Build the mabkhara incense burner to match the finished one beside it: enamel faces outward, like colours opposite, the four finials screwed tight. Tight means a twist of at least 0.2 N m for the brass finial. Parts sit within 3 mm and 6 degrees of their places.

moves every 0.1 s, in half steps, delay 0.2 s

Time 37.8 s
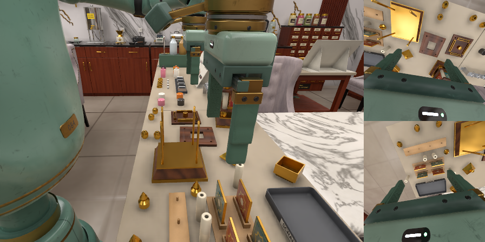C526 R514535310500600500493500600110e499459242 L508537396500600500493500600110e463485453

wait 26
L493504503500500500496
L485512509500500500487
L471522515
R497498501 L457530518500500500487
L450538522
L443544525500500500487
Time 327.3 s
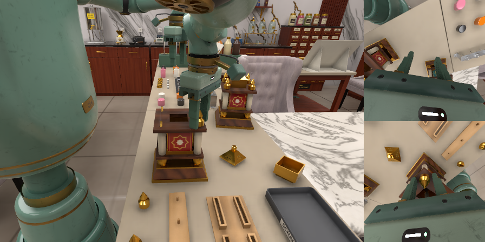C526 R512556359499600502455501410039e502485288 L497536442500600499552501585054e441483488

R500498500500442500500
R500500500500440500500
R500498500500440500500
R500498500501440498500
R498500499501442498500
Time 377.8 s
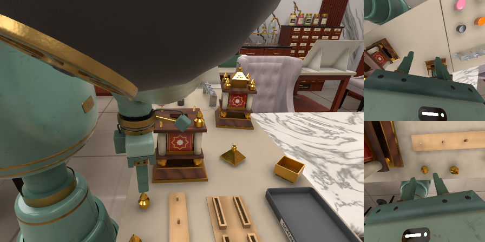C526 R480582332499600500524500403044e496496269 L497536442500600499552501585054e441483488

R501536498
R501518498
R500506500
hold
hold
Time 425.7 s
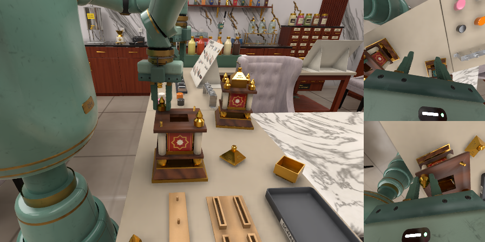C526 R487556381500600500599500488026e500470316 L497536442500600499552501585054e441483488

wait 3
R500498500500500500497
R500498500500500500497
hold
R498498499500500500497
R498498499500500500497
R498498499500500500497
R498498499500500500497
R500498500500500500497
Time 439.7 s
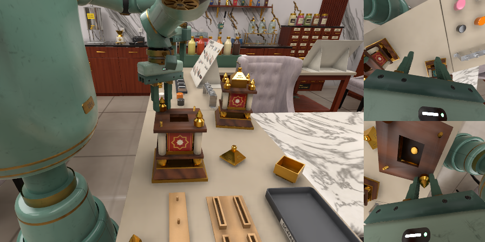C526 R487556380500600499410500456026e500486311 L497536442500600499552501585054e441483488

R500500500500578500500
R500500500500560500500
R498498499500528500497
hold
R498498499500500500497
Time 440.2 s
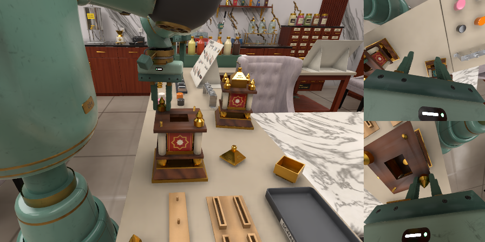C526 R487556380500600499401500512026e500491310 L497536442500600499552501585054e441483488

R498498499500500500497
R498498499500500500497
R498498499500498500497
R498498499500498500497
R498498499500500500497
R498498499500500500497
R498500499500500500515
hold
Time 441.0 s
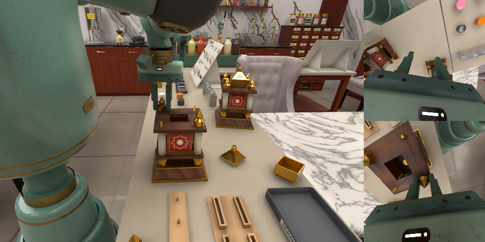C526 R487556380500600499401500512026e500491310 L497536442500600499552501585054e441483488

hold
R500498500
hold
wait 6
R498500499500486500500
R498500499500462500500
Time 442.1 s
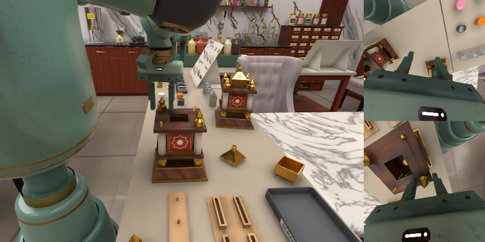C526 R487556380500600499401500512041e500491310 L497536442500600499552501585054e441483488

R500498500500444500500
R500498500500440500500
R500500500500440500500
R501500498500440500500
R500498500500440500500
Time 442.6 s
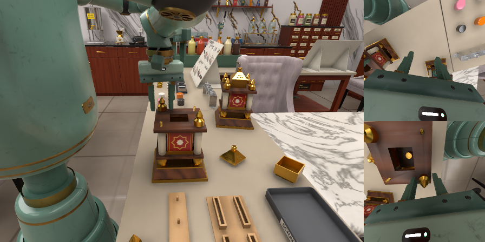C526 R487556380500600499407500464041e500486311 L497536442500600499552501585054e441483488

R498498499500440500500
R500498500500440500500
R500500500500442500500
R498500499500440500500
R498498499500440500500
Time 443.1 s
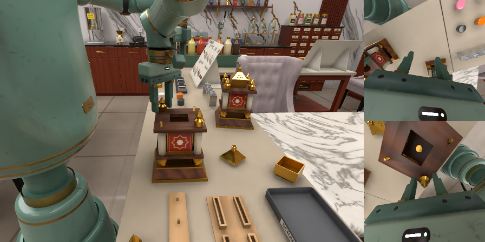C526 R487556380501600499442500419041e500482312 L497536442500600499552501585054e441483488

R500498500500440500500
R500500500500440500500
R500500500500440500500
R500498500500440500500
R498498499500440500500
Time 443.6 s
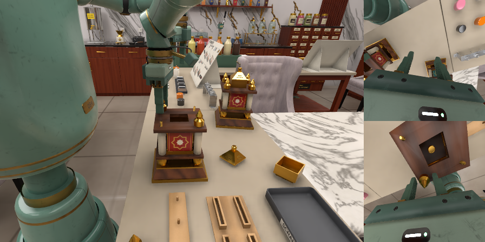C526 R487556381501600500496500400041e500478314 L497536442500600499552501585054e441483488

R498498499500440500500
R500500500500440500500
R500500500500442500500
R500498500502442501500
R498498499500440500500
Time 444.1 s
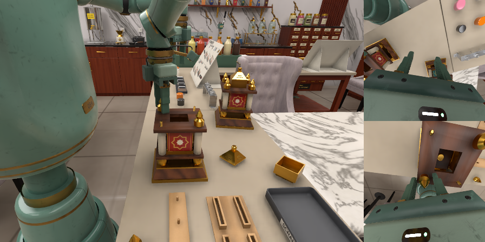C526 R487556381501600500552499414041e500474315 L497536442500600499552501585054e441483488

R498500499500440500500
R498500499500440500500
R500498500500442500500
R500498500500440500500
R500500500500440500500
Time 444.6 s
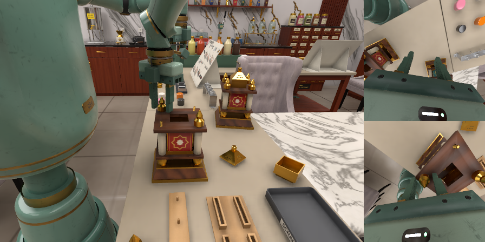C526 R487556381501600501590500457041e500471316 L497536442500600499552501585054e441483488

R498500499500454500500
hold
R498498499500496500500
hold
R500500500
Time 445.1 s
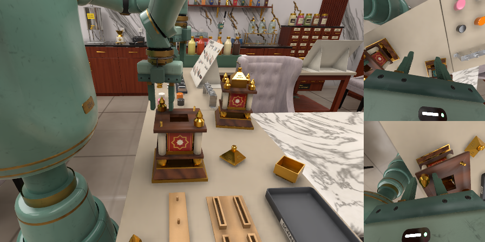C526 R487556381501600501599500488041e500469316 L497536442500600499552501585054e441483488

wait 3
R498498499500500500497
R500498500500500500497
R500500500500500500497
hold
R498500499500500500497
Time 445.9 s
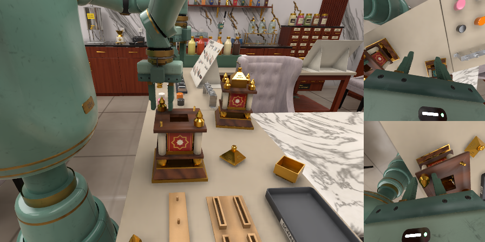C526 R487556381500600501599500488034e499469316 L497536442500600499552501585054e441483488

hold
R500498500500500500497
hold
R500500500500500500497
R498500499
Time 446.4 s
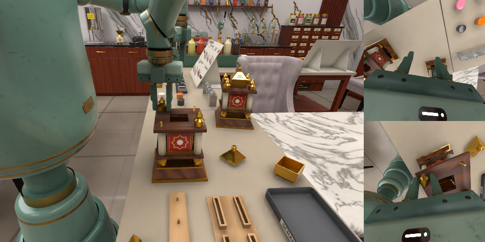C526 R487556381500600501599500488028e499469316 L497536442500600499552501585054e441483488

R498500499500500500497
hold
R500500500500500500497
R500500500500500500497
R500500500500500500497
R500500500500500500497
R500500500500500500497
R498500499500500500497
R498500499500500500497
R498500499500500500497
R500500500500500500497
R500500500500500500497
hold
R500500500500500500497
R498500499500500500497
R498500499500500500497
hold
R500500500500500500497
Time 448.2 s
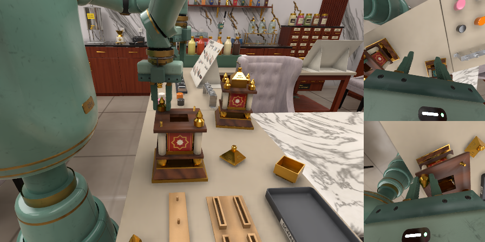C526 R487556381500600500599500489026e499469316 L497536442500600499552501585054e441483488

R500500500500500500497
hold
R500500500500500500497
R498500499500500500497
R498500499500518500497
R500500500500550500500
R500500500500572500497
R500500500500576500500
R500498500500576500497
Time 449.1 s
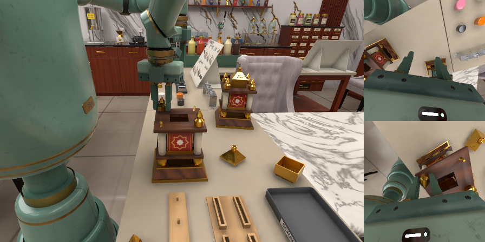C526 R487556381500600500593500464026e500471316 L497536442500600499552501585054e441483488

R500498500500578500497
R500498500500578500500
R500498500500578500500
R500498500501576498497
R500498500501576498500
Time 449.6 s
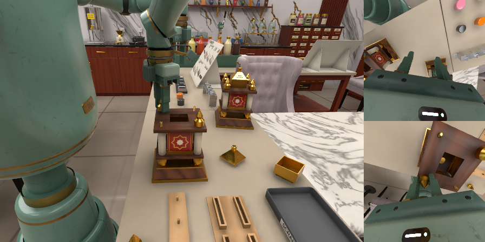C526 R487556381500600500544500410026e500475315 L497536442500600499552501585054e441483488

R498498499500576500500
R498498499500578500500
R498498499500578500500
R498498499502578501500
R498498499502578501497
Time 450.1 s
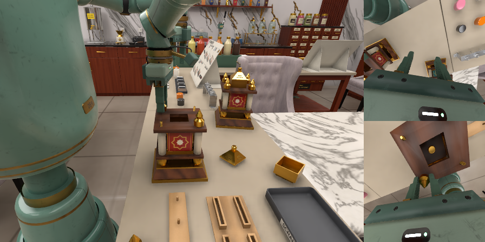C526 R487556380501600499471500404026e500479313 L497536442500600499552501585054e441483488

R498498499500578500500
R498500499500578500500
R500500500500578500500
R500500500500576500497
R500500500500576500497
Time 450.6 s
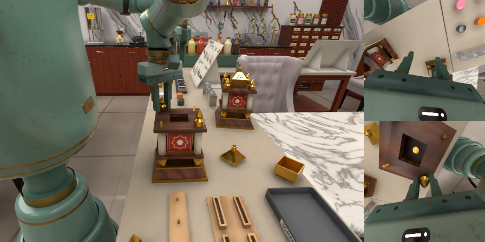C526 R487556380501600499413500450026e500485312 L497536442500600499552501585054e441483488

R498498499500578500500
R498498499500560500497
R500498500502528501500
hold
R500498500500500500500
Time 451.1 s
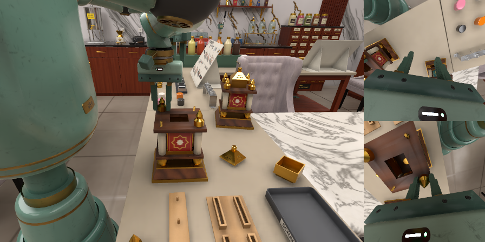C526 R487556380500600499401500511026e500490310 L497536442500600499552501585054e441483488

hold
R500500500500500500515
hold
hold
R498498499
hold
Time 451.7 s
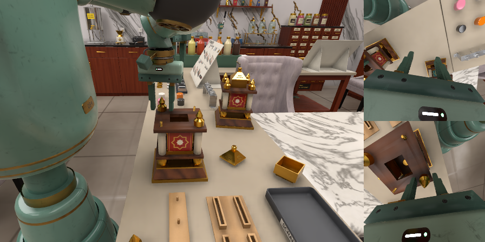C526 R487556380500600499401500512041e500490310 L497536442500600499552501585054e441483488

hold
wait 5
R500500500500500500497
R500500500500500500497
R498500499500500500497
hold
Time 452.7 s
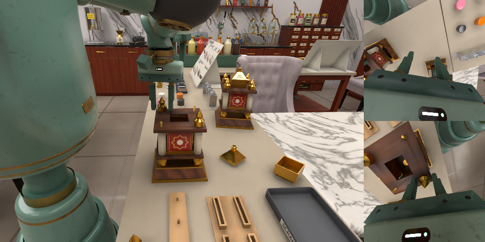C526 R487556380500600499401500512038e500490310 L497536442500600499552501585054e441483488

R498498499500500500497
R500498500
R500500500500500500497
hold
R498500499500500500497
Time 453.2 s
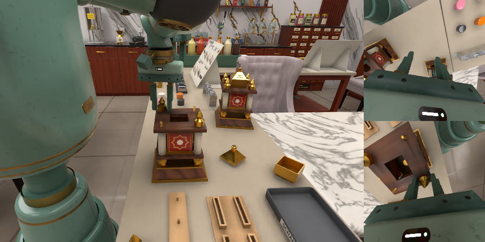C526 R487556380500600499401500512029e500490310 L497536442500600499552501585054e441483488

hold
R500498500500500500497
hold
R500498500500500500497
R500498500500500500497
R500498500500500500497
R500498500500500500497
R500498500500500500497
R500498500500500500497
R500498500500500500497
R500498500500500500497
R500498500500500500497
R500498500501500498497
R500498500501500498497
R500498500500500500500
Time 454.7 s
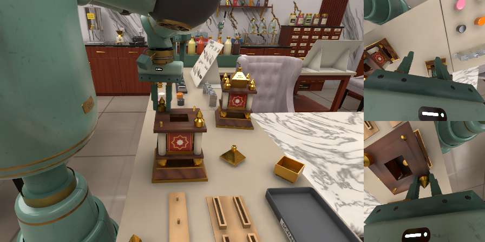C526 R487556380500600499401500512026e500490310 L497536442500600499552501585054e441483488

hold
hold
R500500500500500500514
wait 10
R498498499500486500500
R498498499500462500500
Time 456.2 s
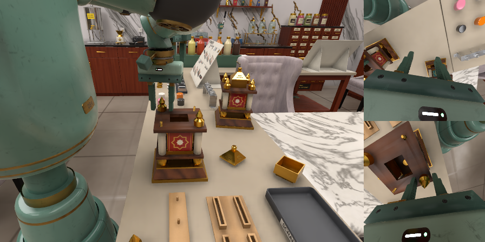C526 R487556380500600499401500512040e500490310 L497536442500600499552501585054e441483488

R498500499500444500500
R498500499500440500500
R500498500500440500500
R500498500500440500500
R498500499499440502500
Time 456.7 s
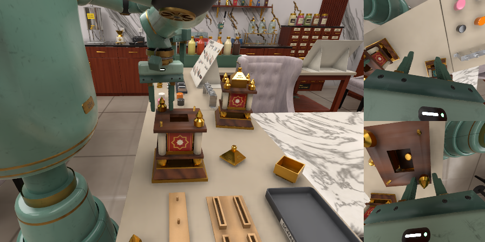C526 R487556380500600499405500469040e500486311 L497536442500600499552501585054e441483488

R500500500500440500500
R500498500500440500500
R500498500500440500500
R500498500502440501500
R498500499499442502500
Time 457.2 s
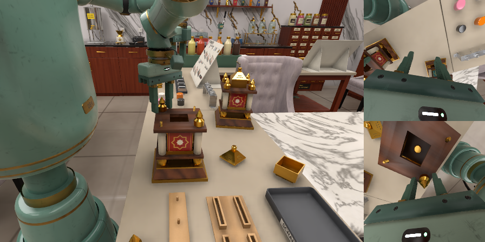C526 R487556380500600499438500422040e500481313 L497536442500600499552501585054e441483488

R500500500500442500500
R500498500500442500500
R499498497500440500500
R499500497500440500500
R500500500500440500500
